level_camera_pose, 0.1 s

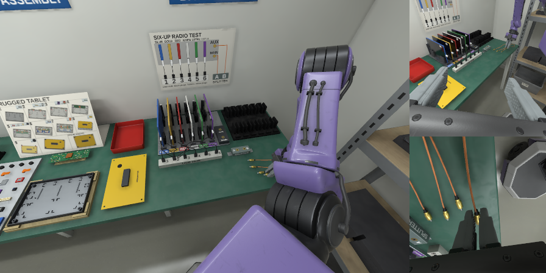R 299 669 397, -33 94 -3, 17 3 -98, 11. L -384 347 21, 62 29 73, 72 18 -67, 94. Base. Head -42 47. Camera 1533, 0 73 68, 100 0 0
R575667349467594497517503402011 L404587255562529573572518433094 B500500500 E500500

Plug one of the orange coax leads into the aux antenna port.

R578652353474596506525512404000
